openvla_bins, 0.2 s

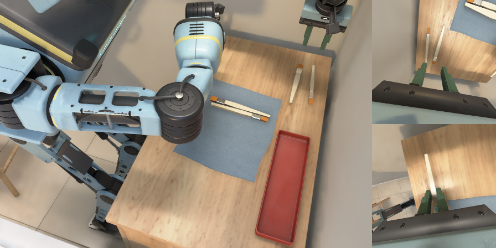R 64 -209 1062, 13 29 95, 94 27 -21, 14. L 347 -220 932, 6 50 87, -94 -28 22, 36. Base. Camera 771, -1 -61 -79

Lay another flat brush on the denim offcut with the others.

131 134 121 128 142 146 0 128 128 128 128 128 128 83 128 128 128
